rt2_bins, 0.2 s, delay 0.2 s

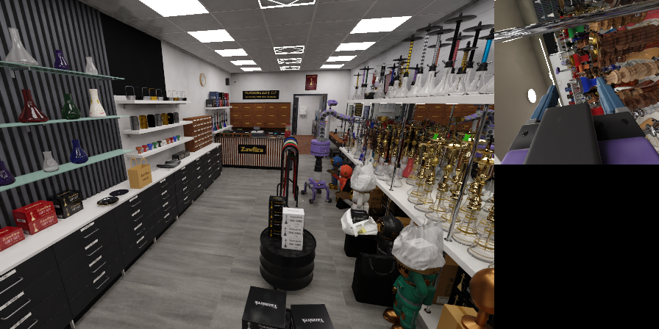R 321 510 699, 49 86 -14, -7 -12 -99, 75. Base. Camera 3791 -1864 1003, -95 12 -27, 13 99 -1

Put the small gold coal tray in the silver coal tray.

0 143 147 113 126 129 126 51 128 128 128
